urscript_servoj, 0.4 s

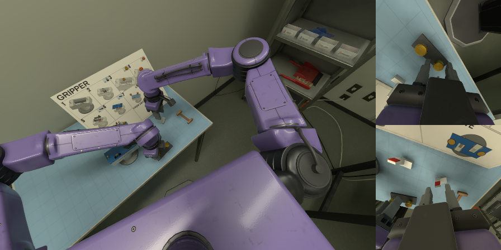R joints 104 23 65 91 -52 -84 36, 514 -66 85, 0 0 -100, 77 -64 0, 34. L joints 93 23 71 118 59 87 132, 345 12 37, 0 0 -100, -88 47 0, 40. Torso joints 730. Camera 110 -29 627, 45 -22 -87, -44 -90 0
servoj([1.8140, 0.4000, 1.1295, 1.5810, -0.9130, -1.4651, 0.6358]) # right
rq_move(162) # right
servoj([1.6191, 0.3972, 1.2370, 2.0590, 1.0213, 1.5101, 2.3071]) # left
rq_move(147) # left
set_torso([0.730])

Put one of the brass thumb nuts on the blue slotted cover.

servoj([1.6181, 0.3992, 1.2356, 2.0619, 1.0183, 1.5087, 2.3094]) # left
rq_move(255) # left
